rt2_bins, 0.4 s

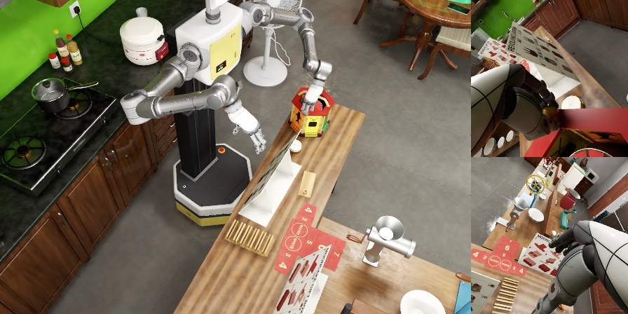R 559 -400 643, 0 0 -100, 100 0 0, 104, tips 9 -10 133, 25 112 135, 6 113 135, -11 113 131. L 476 238 204, 4 -7 -100, -19 98 -8, 10, tips 17 -38 134, 26 -65 135, 7 -62 136, -11 -47 60. Base. Camera 1144 -1243 1898, -36 48 -80, 79 62 1

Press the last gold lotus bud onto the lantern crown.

0 128 128 128 128 128 128 0 128 128 128 128 128 128 128 128 128 128 128 128 128 128 128 128 128 128 208 131 145 132 130 116 131 128 119 130 128 128 128 128 128 128
